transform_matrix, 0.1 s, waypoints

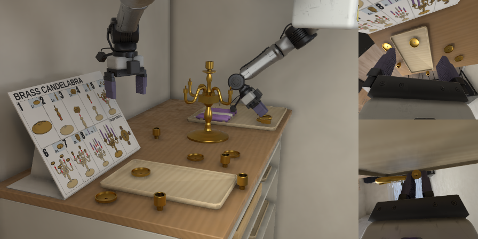R 436 -239 907, -63 -32 -71, 44 -90 0, 17. L 392 498 1097, 0 0 -100, 0 -100 0, 94. Base. Camera -547 1145 1321, 71 -65 -26, -67 -74 1
right matrix: 0.638 0.445 -0.628 0.436 0.314 -0.896 -0.315 -0.239 -0.703 0.004 -0.711 0.907; gripper: 0.017
left matrix: 1.000 0.000 -0.001 0.392 0.000 -1.000 0.001 0.498 -0.001 -0.001 -1.000 1.097; gripper: 0.094
base: 0.000 0.000 0.000

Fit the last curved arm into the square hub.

right matrix: 0.867 0.359 -0.346 0.434 0.259 -0.917 -0.302 -0.196 -0.426 0.172 -0.888 0.961; gripper: 0.000
left matrix: 1.000 0.000 0.000 0.393 0.000 -1.000 0.000 0.496 0.000 0.000 -1.000 1.097
